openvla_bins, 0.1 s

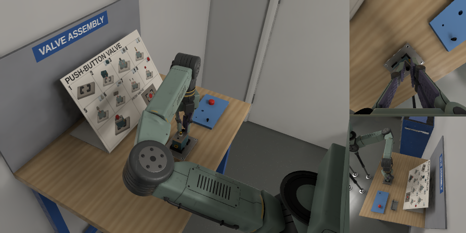R 29 34 989, -3 74 67, 94 -20 27, 13. Base. Camera 1628, 3 -74 -67

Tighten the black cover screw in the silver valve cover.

129 127 128 127 149 147 0 128 128 128
